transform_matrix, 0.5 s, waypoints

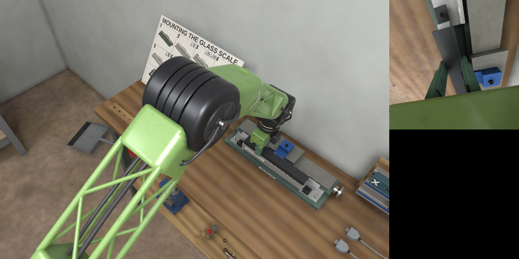R 999 -229 940, 0 0 -100, 96 -28 0, 29. Base. Camera 334 -313 1851, 55 29 -78, 46 -89 0
matrix: 0.278 0.961 0.001 0.999 0.961 -0.278 0.004 -0.229 0.004 0.000 -1.000 0.940; gripper: 0.029
base: 0.000 0.000 0.000

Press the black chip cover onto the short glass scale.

matrix: 0.278 0.961 0.002 1.000 0.961 -0.278 0.002 -0.228 0.003 0.001 -1.000 0.929; gripper: 0.000
